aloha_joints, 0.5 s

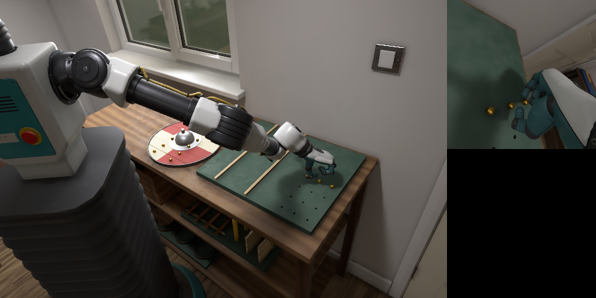R joints -37 64 67 23 -44 92, 128 -776 49, -19 -8 -98, 17 -98 5, 10, tips 17 30 107, 17 65 108, 6 43 74, -10 41 66, -22 39 59. Torso joints 460. Base. Camera -666 -513 814, 79 7 -60, 0 -99 -11
[-0.650, 1.109, 1.165, 0.397, -0.765, 1.602, 0.10, 0.017, 0.030, 0.107, 0.017, 0.065, 0.108, 0.006, 0.043, 0.074, -0.010, 0.041, 0.066, -0.022, 0.039, 0.059, 0.460, 0.000, 0.000, 0.000]

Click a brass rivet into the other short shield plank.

[-0.556, 1.044, 1.098, 0.354, -0.762, 1.528, 0.10, 0.017, 0.030, 0.107, 0.017, 0.065, 0.108, 0.006, 0.044, 0.074, -0.010, 0.040, 0.066, -0.022, 0.039, 0.059, 0.460, 0.000, 0.000, 0.000]
